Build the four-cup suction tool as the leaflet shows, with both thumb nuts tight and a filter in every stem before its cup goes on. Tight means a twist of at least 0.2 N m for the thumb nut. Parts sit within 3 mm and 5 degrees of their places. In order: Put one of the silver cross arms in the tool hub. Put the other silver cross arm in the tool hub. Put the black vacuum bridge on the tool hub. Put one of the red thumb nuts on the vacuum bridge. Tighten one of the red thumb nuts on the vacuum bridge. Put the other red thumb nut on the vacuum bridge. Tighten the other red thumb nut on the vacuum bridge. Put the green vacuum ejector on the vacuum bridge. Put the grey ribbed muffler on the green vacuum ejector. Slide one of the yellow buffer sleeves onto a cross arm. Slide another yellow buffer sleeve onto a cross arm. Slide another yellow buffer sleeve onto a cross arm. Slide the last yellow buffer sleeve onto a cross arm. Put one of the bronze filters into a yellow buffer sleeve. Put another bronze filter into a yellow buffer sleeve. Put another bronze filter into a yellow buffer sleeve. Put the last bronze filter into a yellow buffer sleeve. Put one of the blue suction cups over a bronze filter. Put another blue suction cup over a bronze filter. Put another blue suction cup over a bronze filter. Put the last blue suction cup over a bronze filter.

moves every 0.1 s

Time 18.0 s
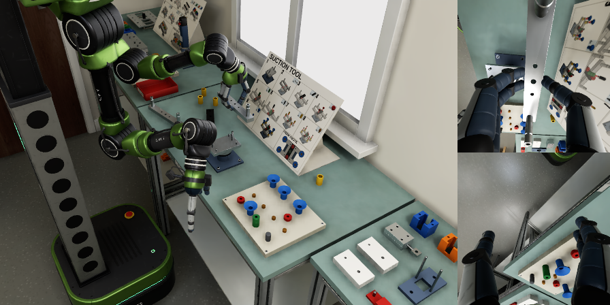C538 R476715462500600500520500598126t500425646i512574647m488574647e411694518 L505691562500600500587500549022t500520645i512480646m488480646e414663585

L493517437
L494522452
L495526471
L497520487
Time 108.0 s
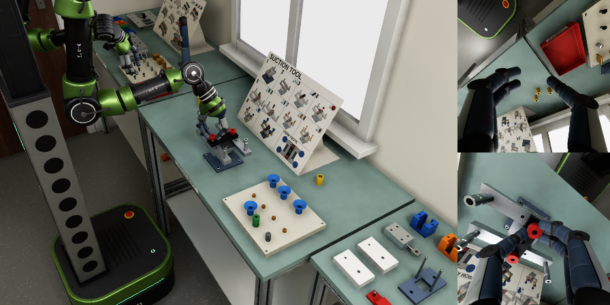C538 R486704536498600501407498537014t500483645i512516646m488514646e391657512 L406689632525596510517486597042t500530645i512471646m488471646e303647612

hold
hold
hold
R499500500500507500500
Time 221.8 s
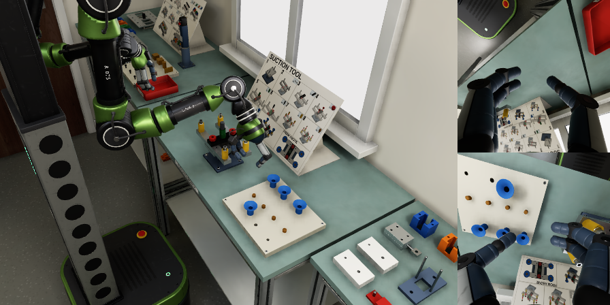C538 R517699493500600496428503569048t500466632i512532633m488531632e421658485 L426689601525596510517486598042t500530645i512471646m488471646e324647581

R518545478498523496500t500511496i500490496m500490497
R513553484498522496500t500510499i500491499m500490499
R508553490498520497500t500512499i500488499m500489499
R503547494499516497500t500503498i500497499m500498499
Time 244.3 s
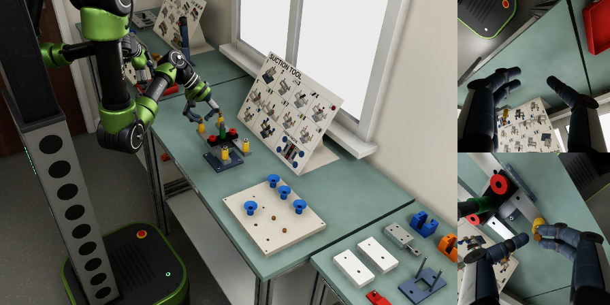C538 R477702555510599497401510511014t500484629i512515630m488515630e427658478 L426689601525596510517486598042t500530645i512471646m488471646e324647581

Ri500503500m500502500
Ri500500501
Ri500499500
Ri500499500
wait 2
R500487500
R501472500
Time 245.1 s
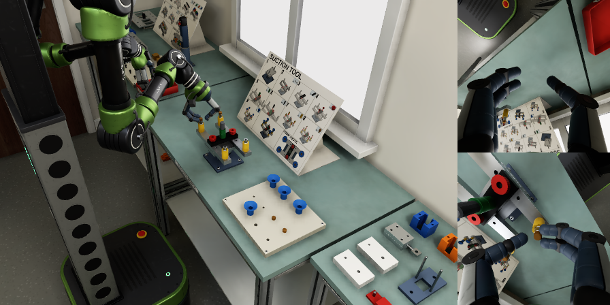C538 R477700555510599497401510511016t500483630i512516631m488516630e427658478 L426689601525596510517486598042t500530645i512471646m488471646e324647581

R501452499500502500500
R503441495500504500500
R510441484500508500500
R519451471500511501500
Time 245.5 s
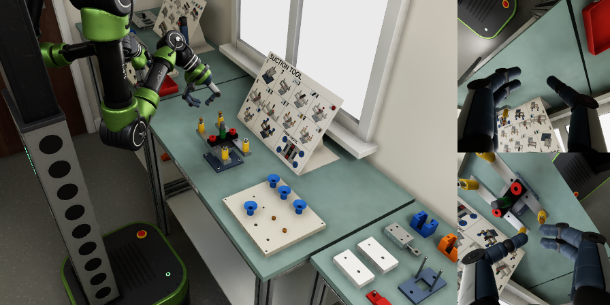C538 R479683553510599497402510516016t500483630i512516631m488516630e428658481 L426689601525596510517486598042t500530645i512471646m488471646e324647581

R527474457500513501500
R532496448500514501500
R534515443500515500500
R535524442501516500500
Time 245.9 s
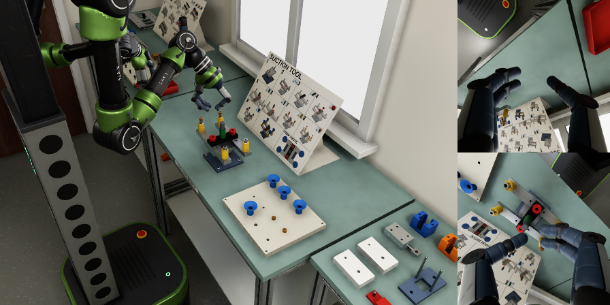C538 R488681537508600496405509531016t500483630i512516631m488516630e424658478 L426689601525596510517486598042t500530645i512471646m488471646e324647581

R534529443501517500500
R534530444501518500500
R534531447500518500500
R535532447500519499500
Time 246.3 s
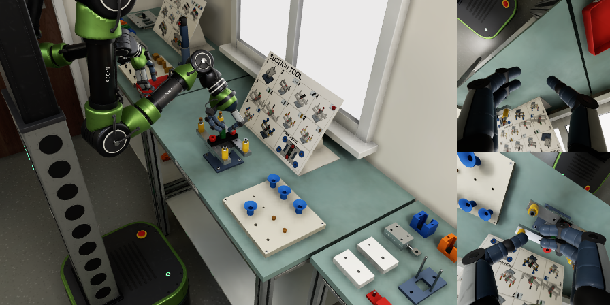C538 R499690520506600496413507549016t500483630i512516631m488516630e417657476 L426689601525596510517486598042t500530645i512471646m488471646e324647581

R537534446500519499500
R538535443500519499500
R538535442500518500500
R537534443500518500500
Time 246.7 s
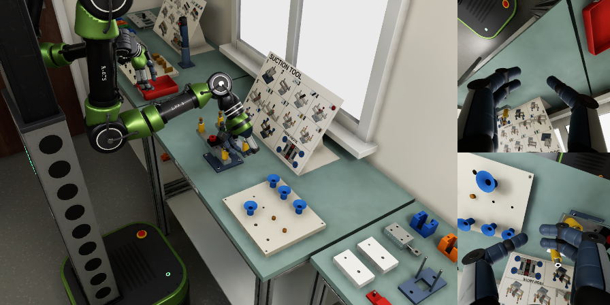C538 R510701502505600496425506566016t500483630i512516631m488516630e416657481 L426689601525596510517486598042t500530645i512471646m488471646e324647581

R538533444499518500500
R539532445499517499500
R539532446499516499500
R538531447499515499500
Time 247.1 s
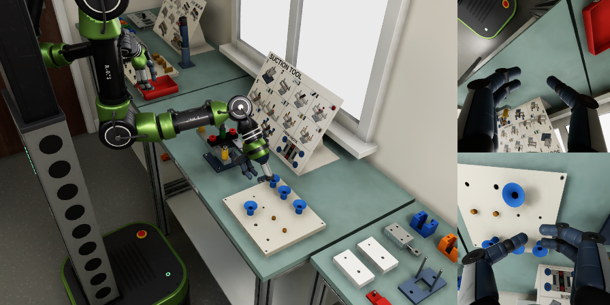C538 R522711484504600495438506578016t500483630i512516631m488516630e423658486 L426689601525596510517486598042t500530645i512471646m488471646e324647581

R537530447499514499500
R534528448499513499500
R528525454499511499500
R521520464499508499500
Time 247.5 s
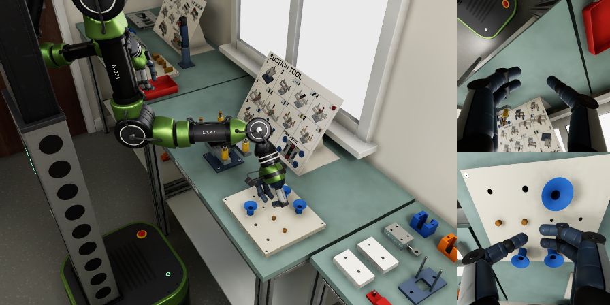C538 R532720468503600494450507586016t500483630i512516631m488516630e434659488 L426689601524596510517486598042t500530645i512471646m488471646e324647581

R513513477
hold
R502502496500501500500
hold
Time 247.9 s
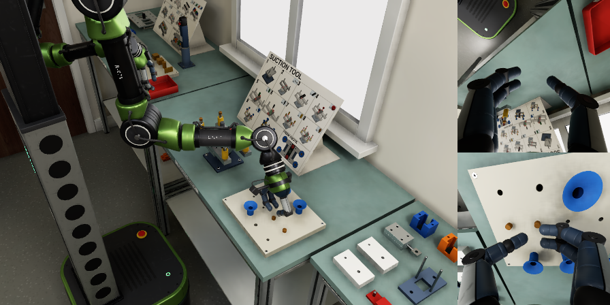C538 R535723464503600494452507588016t500483630i512516631m488516630e439658487 L426689601524596510517486598042t500530645i512471646m488471646e324647581

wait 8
R499499500
hold
hold
hold
hold
hold
R499509499
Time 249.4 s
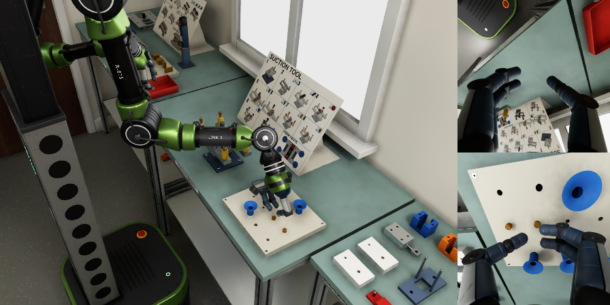C538 R535723464503600494452507588016t500483630i512516631m488516630e439658487 L426689601524596510517486598042t500530645i512471646m488471646e324647581

R498519499
R498527498
R497527499499500500500
R498519499
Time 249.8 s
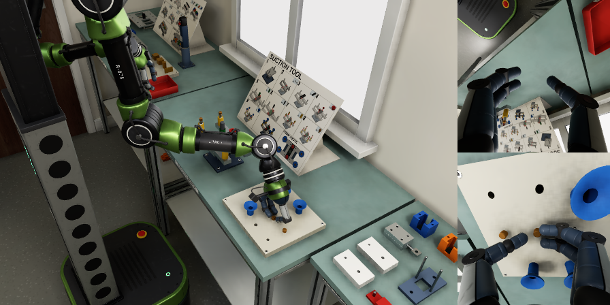C538 R534730464503600493452507588016t500483630i512516631m488516630e440658487 L426689601524596510517486598042t500530645i512471646m488471646e324647581

hold
hold
Rm500500501
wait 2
Rt500505500i500496501m500496501
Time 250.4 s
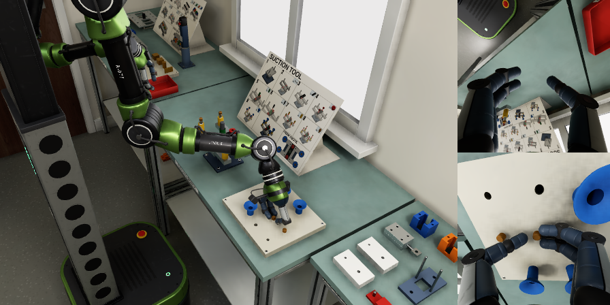C538 R534731464503600493452508588016t500483629i512516630m488516630e440658487 L426689601525596510517486598042t500530645i512471646m488471646e324647581

hold
R499501499t500505500i500496501m500496501
Rt500505500i500496500m500496500
Rt500505500i500495500m500496500
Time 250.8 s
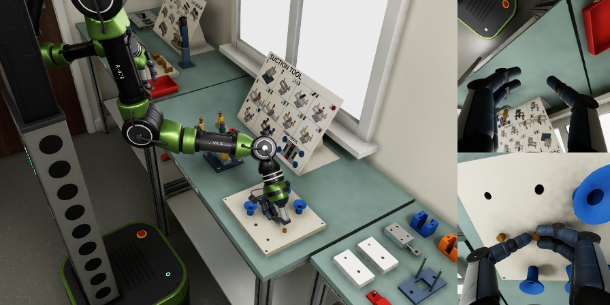C538 R534731464503600493452508588006t500488629i512511630m488511630e440658487 L426689601525596510517486598042t500530645i512471646m488471646e324647581

R499500500m500496500
Rt500499500i500501500m500496500
Rm500495500
Rt500501499i500499499m500500499
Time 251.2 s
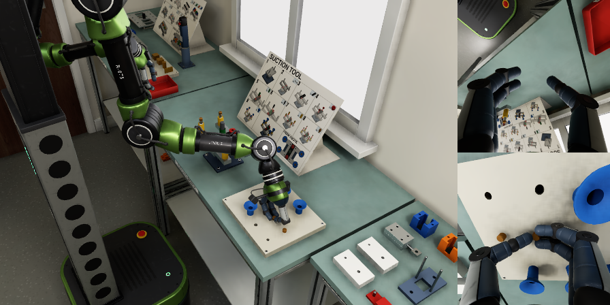C538 R534731464503600493452508588002t500489629i512510630m488507631e440658487 L426689601524596510517486598042t500530645i512471646m488471646e324647581

Rt500505498i500496499m500500499
Rm500500499
Rt500503499
R499499500
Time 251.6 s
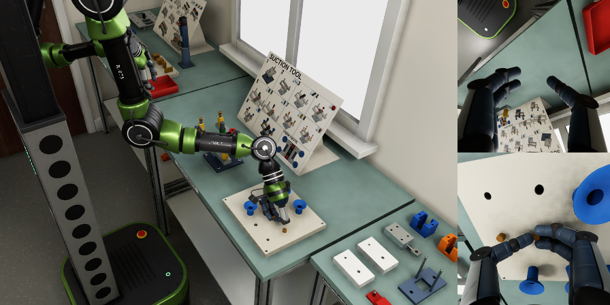C538 R534731464503600493452508588000t500491629i512509630m488508630e440658487 L426689601524596510517486598042t500530645i512471646m488471646e324647581

R499494500
R498487501t500503499
R498476505500498499500
R496466512500496499500
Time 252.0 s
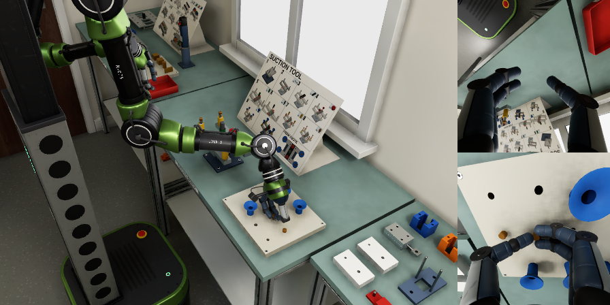C538 R534728464503600493452508587000t500491629i512509631m488508630e439658487 L426689601524596510517486598042t500530645i512471646m488471646e324647581

R491461526500490500500t500503498m500498499
R486460540501485500500
R481464551501481501500
R480466557501478500500t500503498
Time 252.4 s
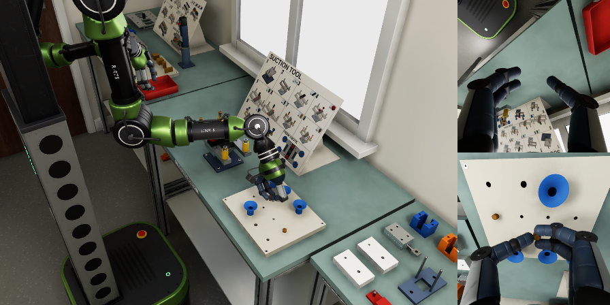C538 R531716475504600494441508580000t500492629i512509631m488508630e432659488 L426689601524596510517486598042t500530645i512471646m488471646e324647581

R480468560501475500500
R481468562501474500500
R481468562501473500500
R480467561500473500500
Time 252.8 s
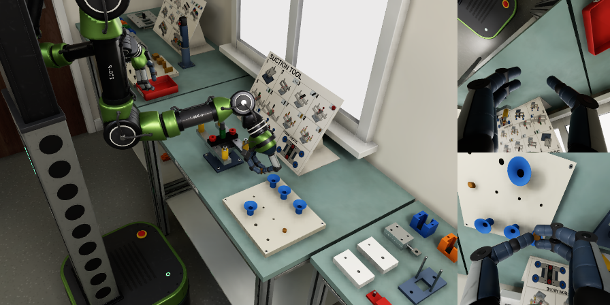C538 R526706494506600495421508561000t500492629i512509631m488508630e425659486 L426689601524596510517486598042t500530645i512471646m488471646e324647581

R479468561500473500500
R479469561500474499500
R480472562501476499500
R480478560501478500500
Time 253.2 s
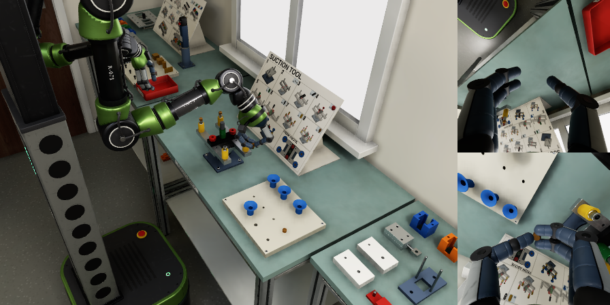C538 R520696514508600496407509537000t500492629i512509631m488508630e423658484 L426689601524596510517486598042t500530645i512471646m488471646e324647581

R485494548501482500500
R490509532501487500500
R495514516
hold
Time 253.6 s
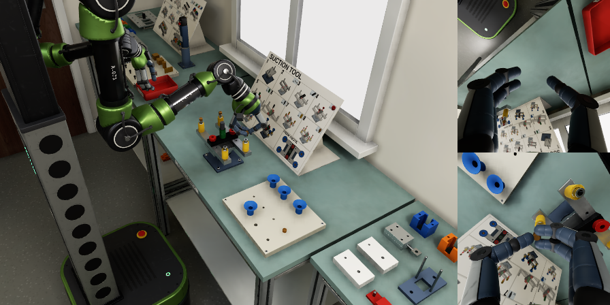C538 R516696526509600498403509521000t500492629i512509631m488508630e424658483 L426689601524596510517486598042t500530645i512471646m488471646e324647581

hold
hold
hold
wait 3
R499501500499500500500
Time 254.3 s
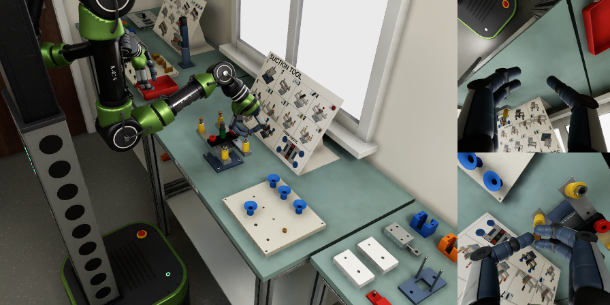C538 R516697527509600499402509520000t500492629i512509631m488508630e424658483 L426689601524596510517486598042t500530645i512471646m488471646e324647581

R498503500
R498505500498500500500
R498506500
R498506500
